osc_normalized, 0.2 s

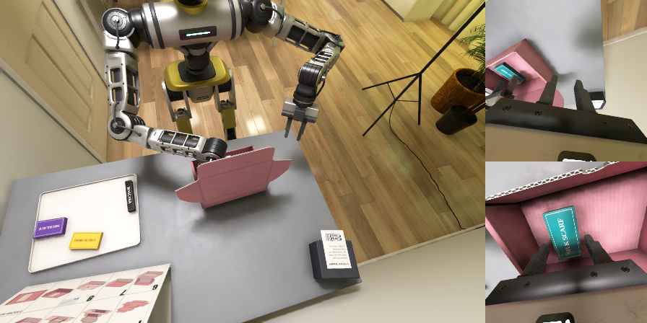R 470 -44 50, 1 0 -100, -1 100 0, 70. L 436 243 182, 35 -17 -92, 60 80 8, 33. Base. Camera 799 -104 801, -44 20 -87, 31 95 6

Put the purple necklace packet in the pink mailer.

[-0.048, -0.079, 0.246, 0.006, -0.089, 0.001, -0.26, 0.000, 0.000, 0.000, 0.000, 0.000, 0.000, 0.40, 0.000, 0.000, 0.000]
